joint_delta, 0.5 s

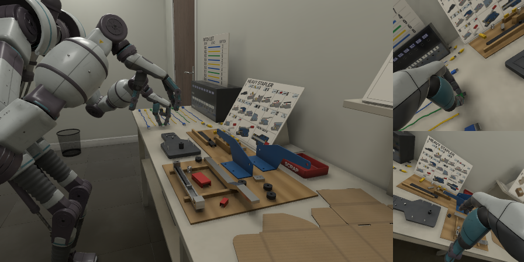R joints 32 50 5 144 47 -101 36, 510 -319 223, 0 0 -100, 100 0 0, 119, tips 21 -13 152, 30 130 154, 6 130 155. L joints 30 35 -27 135 6 -96 51, 537 183 28, 0 0 -100, -98 -20 0, 0, tips 21 -43 153, 24 -72 155, 9 -56 78. Torso joints 468. Camera 534 -1143 385, 14 95 -30, 99 -14 0

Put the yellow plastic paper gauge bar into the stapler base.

R501500499500499499500500 L496502500496500511497500t502489497i502510496m500500500
